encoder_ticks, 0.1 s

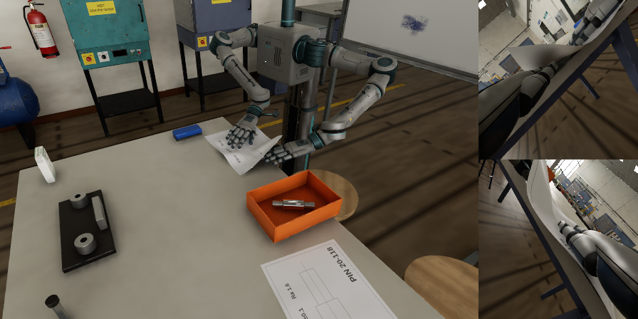R joints 97 -12 61 87 16 70 -100, 495 245 836, 32 6 -95, 84 45 31, 26, tips 55 104 74, 27 140 92, 4 150 97, -17 142 93, -40 120 81. L joints 94 107 64 103 -28 -32 -64, 467 445 842, 31 -16 -94, -84 41 -35, 26, tips 56 -104 74, 27 -141 91, 4 -150 97, -17 -142 92, -40 -120 81. Torso joints 773. Camera 1102 1032 1492, -48 -65 -59, -80 60 -2
3152,1912,2747,3035,2228,2846,915,26,55,104,74,27,140,92,4,150,97,-17,142,93,-40,120,81,3119,3260,2775,3221,1726,1683,1315,26,56,-104,74,27,-141,91,4,-150,97,-17,-142,92,-40,-120,81,773

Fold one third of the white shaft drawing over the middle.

3147,1910,2749,3024,2251,2838,897,11,55,104,74,28,131,101,5,149,98,-18,141,93,-40,120,81,3121,3254,2772,3214,1730,1683,1314,26,56,-104,74,27,-141,91,3,-150,97,-18,-143,92,-40,-120,81,773
